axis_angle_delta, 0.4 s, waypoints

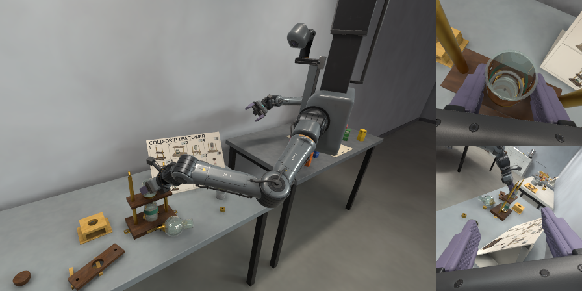R 397 -60 374, 8 99 -9, 76 0 65, 81. L 554 629 190, 76 -11 -64, -15 -99 0, 57. Base. Camera -48 1167 757, 43 -80 -42, -87 -50 5

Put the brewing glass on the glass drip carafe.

right position: 0.0 0.0 0.0
left position: 0.0 0.0 -0.4; gripper: 7.2
base: 0.0 0.0 0.0
